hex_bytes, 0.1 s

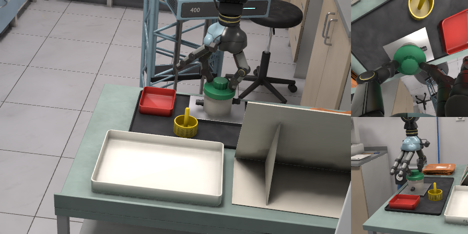R 195 800 1482, 0 100 0, -85 0 52, 50, tips 0 -38 176, 30 125 157, 0 35 178, -30 125 157. Camera 920, 4 54 84, 100 -8 0

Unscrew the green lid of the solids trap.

8008008008008007E5C838007F27FA800800800800800800800800800
